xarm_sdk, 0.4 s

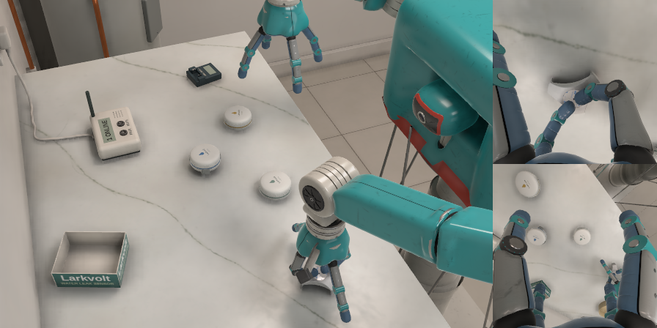R 400 -121 252, 0 0 -100, 0 100 0, 126, tips 0 -73 123, 72 0 123, 0 72 123, -72 0 123. L 442 170 23, -1 1 -100, 100 0 -1, 5, tips 0 9 110, 96 0 108, 0 -9 110, -96 0 108. Camera 741 640 811, -24 -67 -70, -94 34 0
right.set_servo_cartesian([400.4, -121.1, 251.7, 180.0, -0.1, -180.0])
right.set_gripper_position(850)
right.move_thumb(0.0, -72.5, 123.2)
right.move_index(72.4, 0.0, 123.3)
right.move_middle(0.0, 72.4, 123.3)
right.move_ring(-72.4, 0.0, 123.3)
left.set_servo_cartesian([441.8, 169.5, 22.9, -179.5, -0.4, 90.0])
left.set_gripper_position(33)
left.move_thumb(0.0, 9.0, 110.1)
left.move_index(96.5, 0.0, 108.4)
left.move_middle(0.0, -9.3, 110.3)
left.move_ring(-95.8, 0.0, 108.4)

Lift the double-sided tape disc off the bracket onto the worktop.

right.set_servo_cartesian([400.8, -121.1, 251.5, 180.0, -0.1, -180.0])
left.set_servo_cartesian([441.7, 159.9, 20.9, -179.4, -0.4, 89.9])
left.set_gripper_position(51)
left.move_thumb(0.0, 11.0, 112.0)
left.move_index(96.3, 0.0, 109.3)
left.move_middle(0.0, -9.9, 111.1)
left.move_ring(-95.9, 0.0, 108.6)
